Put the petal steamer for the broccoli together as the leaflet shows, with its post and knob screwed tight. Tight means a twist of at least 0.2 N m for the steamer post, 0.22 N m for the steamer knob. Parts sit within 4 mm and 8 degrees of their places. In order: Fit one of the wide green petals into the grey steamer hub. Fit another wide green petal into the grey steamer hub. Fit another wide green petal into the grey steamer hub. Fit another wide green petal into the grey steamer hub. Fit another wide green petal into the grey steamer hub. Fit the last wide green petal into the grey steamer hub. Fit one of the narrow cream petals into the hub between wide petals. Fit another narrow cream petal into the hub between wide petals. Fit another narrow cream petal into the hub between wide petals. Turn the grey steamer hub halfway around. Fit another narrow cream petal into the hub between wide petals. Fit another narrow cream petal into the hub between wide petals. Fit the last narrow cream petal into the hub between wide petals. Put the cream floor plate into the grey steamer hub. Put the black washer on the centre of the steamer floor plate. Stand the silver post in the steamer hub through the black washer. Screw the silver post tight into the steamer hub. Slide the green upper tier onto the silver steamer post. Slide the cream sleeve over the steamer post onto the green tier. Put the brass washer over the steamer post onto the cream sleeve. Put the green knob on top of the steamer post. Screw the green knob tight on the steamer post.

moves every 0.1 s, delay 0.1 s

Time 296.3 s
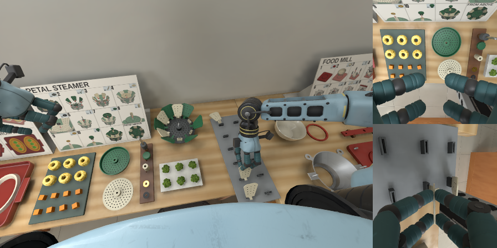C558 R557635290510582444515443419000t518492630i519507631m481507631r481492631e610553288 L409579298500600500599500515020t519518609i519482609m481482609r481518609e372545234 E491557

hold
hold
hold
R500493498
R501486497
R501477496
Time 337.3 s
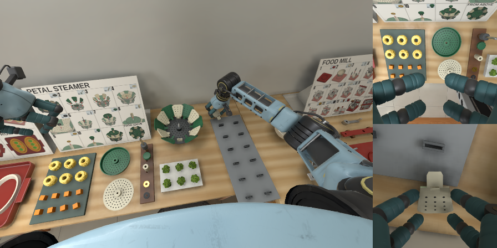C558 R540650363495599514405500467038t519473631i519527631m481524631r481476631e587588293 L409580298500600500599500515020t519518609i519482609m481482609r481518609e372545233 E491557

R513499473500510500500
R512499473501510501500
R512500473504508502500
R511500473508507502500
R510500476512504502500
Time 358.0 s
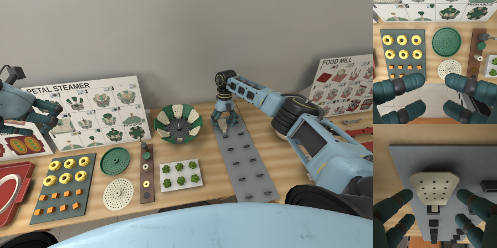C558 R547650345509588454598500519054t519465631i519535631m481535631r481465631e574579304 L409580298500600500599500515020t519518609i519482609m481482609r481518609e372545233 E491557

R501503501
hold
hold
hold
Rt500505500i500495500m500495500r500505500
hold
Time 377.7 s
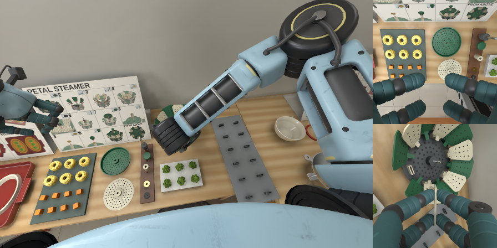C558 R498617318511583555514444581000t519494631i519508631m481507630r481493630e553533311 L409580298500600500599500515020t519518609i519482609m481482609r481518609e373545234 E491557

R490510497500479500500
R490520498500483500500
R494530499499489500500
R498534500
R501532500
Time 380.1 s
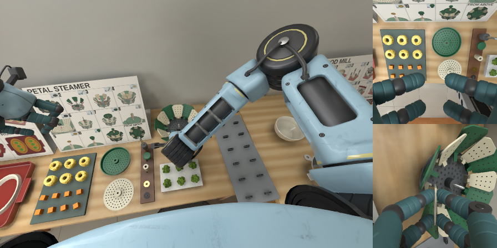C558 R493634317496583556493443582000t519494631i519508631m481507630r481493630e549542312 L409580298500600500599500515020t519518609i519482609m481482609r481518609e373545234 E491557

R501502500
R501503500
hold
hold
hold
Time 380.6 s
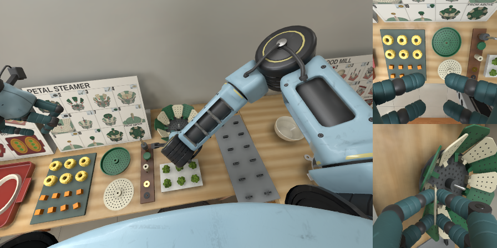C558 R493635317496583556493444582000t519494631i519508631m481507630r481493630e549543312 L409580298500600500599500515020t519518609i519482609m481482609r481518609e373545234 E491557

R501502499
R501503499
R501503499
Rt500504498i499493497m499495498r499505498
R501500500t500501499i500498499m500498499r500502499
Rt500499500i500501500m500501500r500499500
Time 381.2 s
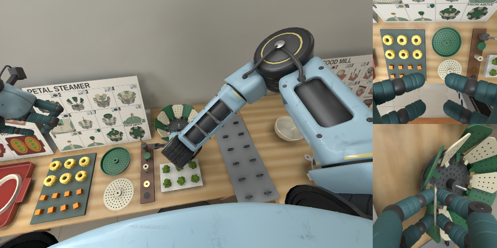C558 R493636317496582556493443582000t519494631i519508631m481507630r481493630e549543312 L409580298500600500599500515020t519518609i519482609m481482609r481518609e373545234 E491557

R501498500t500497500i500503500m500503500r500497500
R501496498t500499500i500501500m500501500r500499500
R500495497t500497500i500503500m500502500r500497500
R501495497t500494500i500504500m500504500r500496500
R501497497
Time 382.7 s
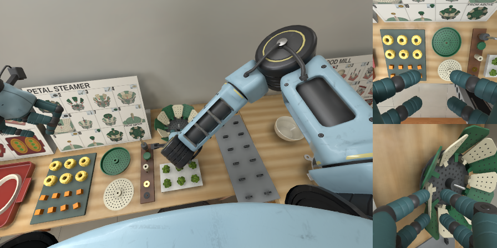C558 R492634316496582556493443582012t519486631i519514631m481514631r481486631e549542312 L409580298500600500599500515053t519535626i519466625m481466625r481534625e373545234 E491557

Lt500523502i500478503m500478503r500522503
Lt500511499i500488499m500488499r500512499
Rt500496502
Li500497500m500497500r500504500
R501498500 L501497499r500502500
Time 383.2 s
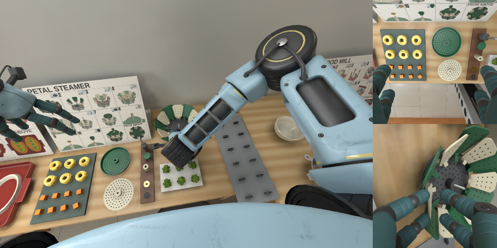C558 R492634316496583556493444582012t518486631i519514631m481514631r481486631e549542312 L409580298500600500599500515112t519566631i519435631m481435631r481565631e373545234 E491557

R501491500e502494500 L501491499e500494502
R501482500e502485500 L501481499e500487502
R501473499t500499500e503477500 L502472499e500480503
R501472499t500502499e502475500 L502472499e500477503
R501474499t500503499e501476500 L502474499e500476502
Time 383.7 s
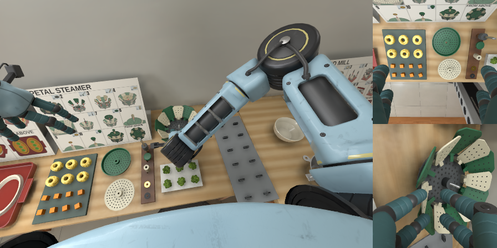C557 R495632318495583556491444582015t518483632i519514631m481514631r481486631e552541315 L411578298500600500599500516112t519566631i519434631m481434631r481566631e376544233 E491557

R501476500e500477500 L501477499e500477501
R501478500e500478500 L501478499e500478501
R501484499e498482500 L501484499e499479499
hold
hold
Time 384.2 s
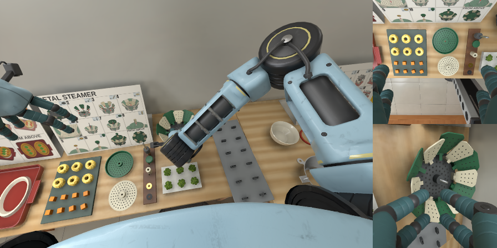C557 R494633316496583556492444582013t518485631i519514631m481514631r481486631e552542313 L411579297500600500599500515112t519566631i519434631m481434631r481566631e375545233 E491557

hold
hold
R504500502499502501500t500506500i500494500m500496501r500506500 L501503499t500493500i500507500m500507500r500493500
R508501505498505502500 L501508499t500488500i500512500m500512500r500488500
R513502508496508503500t500506499m500495500 L502516499t500488500r500488500
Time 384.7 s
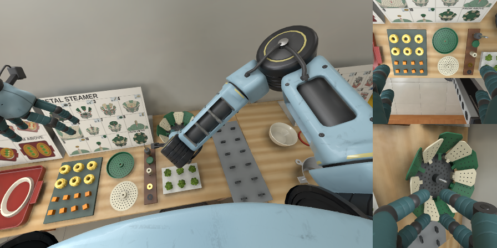C557 R492634317497583556494444583008t518488632i519512632m481513631r481488632e548542313 L408580298500600500599500515109t519562631i519437632m481437632r481563631e372545234 E491557

R517501510495511504500t500506500i500494500m500494500r500506500 L503523499500501500500t500489500i500510500m500510500r500489500
R522500513493515505500t500505500i500495500m500494500r500505500 L502531499t500488500i500510500m500510500r500489500
R526499516493518506500t500502500i500496499m500497499r500503499 L500537499t500488500i500511500m500511500r500489500
R528498518492520507500t500506497i500490496m500491496r500509496 L500541499500501500500t500489500i500510500m500510500r500489500
R530498519493521508500t500506497m500491496r500509496 L502542499t500489500i500510500m500510500r500489500
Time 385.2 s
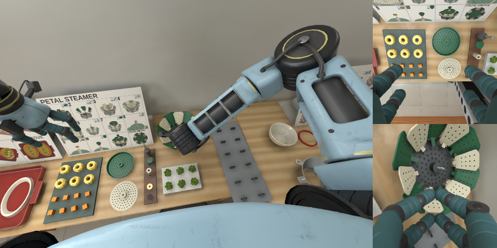C557 R499634322501587549513451586000t518494632i519507632m481507632r481493632e557542314 L407592299500600499599500514074t519543631i519453632m481453632r481546631e371547232 E491557

R531499519493521509500t500507497i500489495m500490496r500510496 L503542499501502500500t500488500i500510500m500510500r500489500
R532500519494521509500r500510496 L503542500t500488500i500511500m500511500r500489500
R532501519494521510500 L503542500501502500500t500495500i500511500m500511500r500488500
R532502519495521510500 L502543499t500496500i500510500m500510500r500495500
R532503519496521510500 L502543498i500506500m500506500r500495500
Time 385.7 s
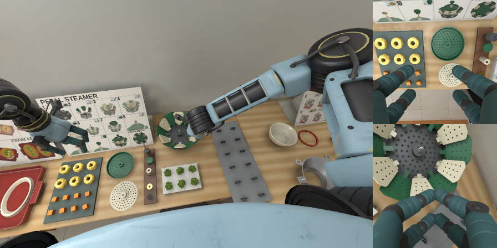C557 R513635331502592539547464581000t518495631i519506632m481506631r481495631e576543311 L408611299500600499599500511044t519529631i519469632m481469632r481530632e371550232 E491557

R533504518496521510500 L503542496500501500500t500497499i500504499m500504499r500496499
R533505517497521511500 L504541492500502500500t500490498i500512497m500512497r500485497
R532506517498521511500 L505541488t500499500i500501500m500501500r500498500
R532506517499521511500 L508540484501502500500
R532506516499521511500e532513482 L512538481i500496501m500496501
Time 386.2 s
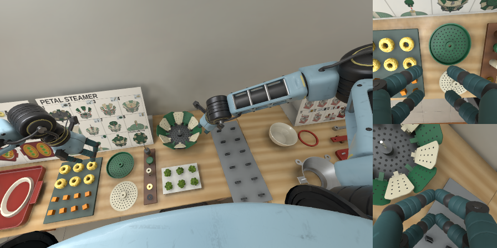C557 R524637337499594535571476566000t518495631i519506632m481506631r481495631e588545306 L409627297500600499600500510031t519523631i519476631m481476631r481522630e371552233 E491557

R532507516500521511500e530515481 L515535479e500505500
R531509515501520511500 L517532477501501500500t500501500
R530512515502521511500 L518530476500502500500
R529515513502521511500 L518529474500502500500
R526520512503521511500 L519528474
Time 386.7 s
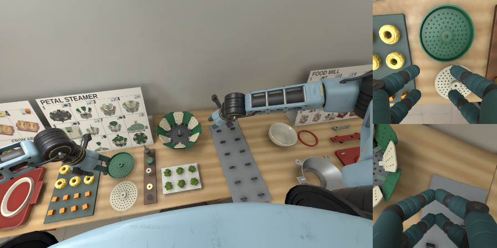C557 R537641345494593537591490540000t518495631i519506632m481506631r481495631e601552297 L415643287500600499600500507037t519527631i519473631m481473631r481526631e371556233 E491557

R524527510503520511500 L519527473500501500500
R517536506503516509500 L519527471500502500500
R510543503503512506500 L520526470
R504544500 L520524469500502500500
R501539499e486519508 L521521469
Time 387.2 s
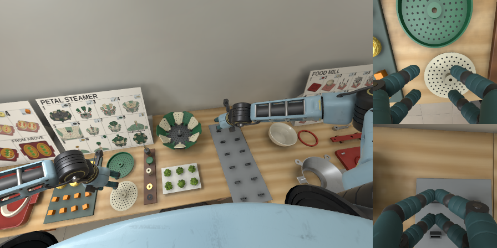C557 R543654348492591541598499519000t518495631i519506632m481506631r481495631e603558295 L422653277500600499600500506038t519527631i519473631m481473631r481526631e372559234 E491557

R499531498 L519517471500502500500
R499522498 L517514474
R500513498 L514510479500502500500
L510506483500502500500
L507503489
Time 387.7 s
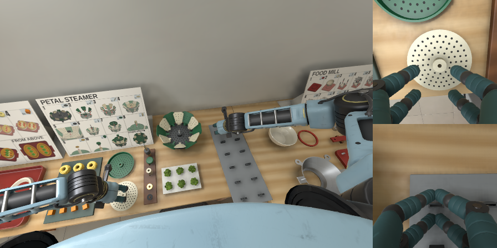C557 R544665348493591542598500518000t518495631i519506632m481506631r481495631e598564297 L429660266499600499600501503038t519527631i519473631m481473631r481526631e373564236 E491557

hold
hold
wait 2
R501502500 L500502498t500497499i500505499m500505499r500495499
R501505500 L500504498t500491498i500513497m500513497r500487497
R502506502 L501507499499500499500t500496499i500506498m500506498r500493498
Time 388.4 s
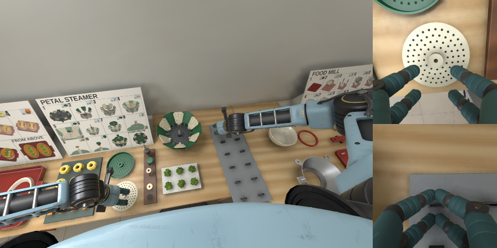C557 R544665348493591542598500518000t518495631i519506632m481506631r481495631e598565297 L430660265499600499600501502035t519526631i519475631m481475631r481525631e373564236 E491557

R502505503 L501509500t500500501i500499501m500499501r500502501e502503509
R500503505 L501510500
R498501505 L500510500499500500500t500503501
R497500508 L501510500498500500500r500503500
R497498510 L500511500
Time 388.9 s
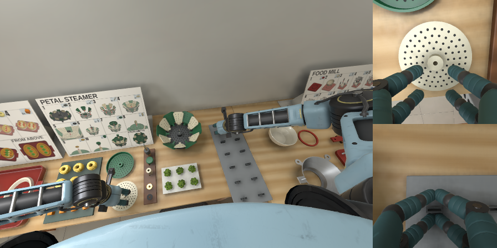C557 R544667350493591542598500518000t518495631i519506632m481506631r481495631e597565298 L430664265500600498600500502031t519524631i519477631m481477631r481524631e374566239 E491557

R495498513 L501511500i500499500m500499500
R494498515 L501511500
R493499516 L501509500
R493499516 L500507499
R493500516 L500504499
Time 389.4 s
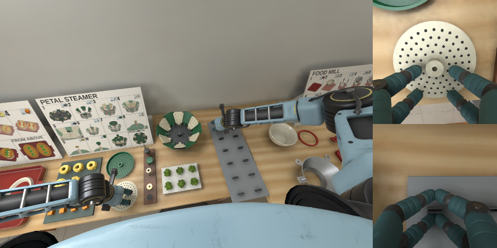C557 R542667355493591542598500518000t518495631i519506632m481506631r481495631e594565300 L431668265500600496600500502033t519525631i519476631m481476631r481525631e375568241 E491557

R493500516
R493500516
R494499516e485499508
R494499517 L500500499
R493500517
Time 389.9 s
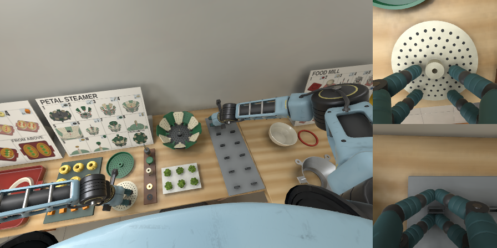C557 R539667362493591541598500518000t518495631i519506632m481506631r481495631e589566303 L431669265500600497600500502033t519525631i519476631m481476631r481525631e375568242 E491557

R493500516
R492499515
R494499514
R496499512
R497499509
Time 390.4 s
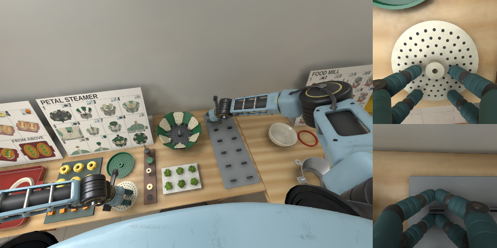C557 R536667369493591541598500518000t518495631i519506632m481506631r481495631e582567306 L431670265500600497600500502033t519525631i519476631m481476631r481525631e375568242 E491557

R498499506
hold
hold
R501499498
R502497496
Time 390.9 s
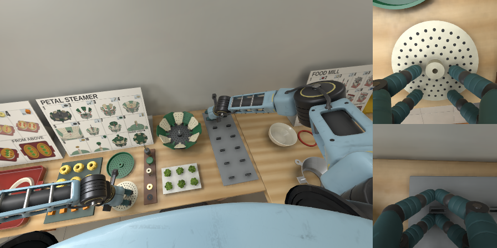C557 R535667371493591542598500518000t518495631i519506632m481506631r481495631e581567307 L431670265500600497600500502033t519525631i519476631m481476631r481525631e375568242 E491557

R502492495
R501486495
R501479494
R502475493
R502480494
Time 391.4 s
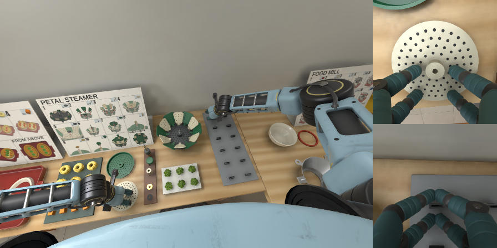C557 R536663370493590542598500518000t518495631i519506632m481506631r481495631e585564306 L431670265500600497600500502033t519525631i519476631m481476631r481525631e375568242 E491557

R501488496
hold
hold
hold
hold
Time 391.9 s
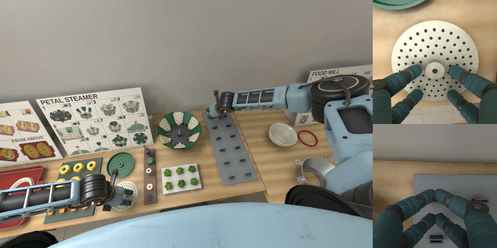C557 R536659369493591542598500518000t518495631i519506632m481506631r481495631e586562306 L431670265500600497600500502033t519525631i519476631m481476631r481525631e375568242 E491557

hold
L501500499
hold
L500501500
hold
L500501499t500495500i500506500m500506500r500496500
hold
Lt500495500i500506500m500506500r500496500
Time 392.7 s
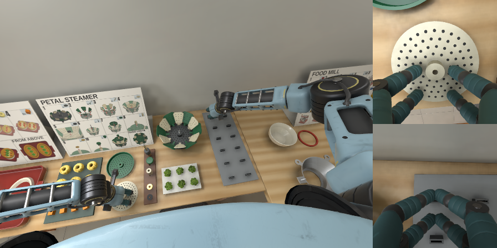C557 R536659369493591542598500518000t518495631i519506632m481506631r481495631e586562305 L431670265500600497600500502026t519521631i519479632m481479632r481523631e375569242 E491557

Lt500495500i500506499m500506499r500496500
Lt500495500i500506499m500506499r500496500
Lt500499500i500501500m500506500r500496501
Lm500505500r500496500
Lt500501499m500504500r500495500
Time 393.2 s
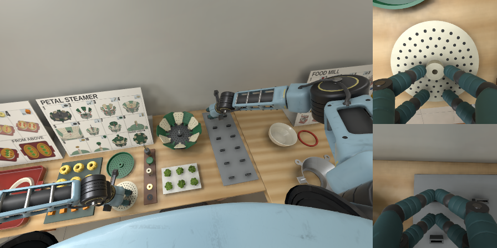C557 R536659369493591542598500518000t518495631i519506632m481506631r481495631e586562306 L431670265500600497600500502022t519519632i519481632m481487631r481517631e375569242 E491557

Lm500505500r500495500
L501501499m500505500r500495500
Lm500505500r500495500
Lm500505500r500495500
Lt500501500m500504500r500495500
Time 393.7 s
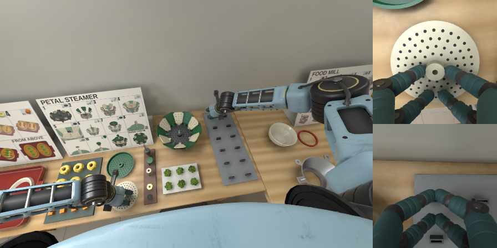C557 R536659369493591542598500518000t518495631i519506632m481506631r481495631e586562306 L431671265500600497600500502022t519520631i519481632m481493631r481511631e375569242 E491557

Lr500495500
L500501499r500495500
Lt500497500i500507498m500505498r500495498
L500500500t500493498i500511496m500510495r500491495
Lt500492498i500513495m500512494r500490494
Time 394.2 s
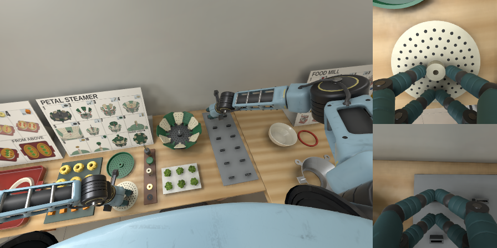C557 R536659369493591542598500518000t518495631i519506632m481506631r481495631e586562306 L431671265500600497600500502021t519520631i519483631m481494632r481507632e375569242 E491557

Lt500492498i500512496m500512494r500489495
L501500499r500489495
hold
Li500512496
hold
hold
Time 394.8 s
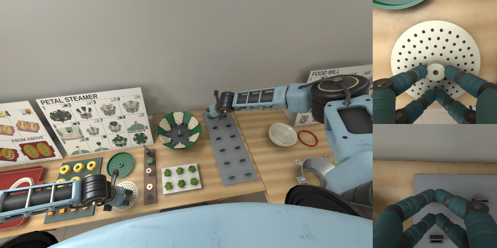C557 R536659369493591542598500518000t518495631i519506632m481506631r481495631e586562306 L431671265500600497600500502019t519518631i519484631m481495631r481507631e375569242 E491557

L500496499
L501491500
L502484501
L504478503
L510472506
L517469511
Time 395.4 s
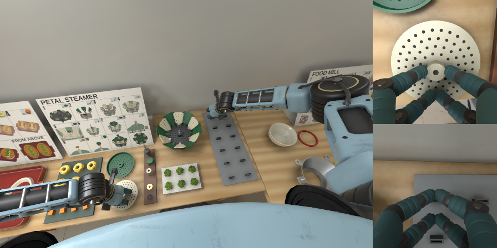C557 R536659369493591542598500518000t518495631i519506632m481506631r481495631e586562306 L431666266500600497600500502019t519519631i519484631m481495631r481507631e375567241 E491557

L524469515
L528471517
L531476518
L532480519
L534483520
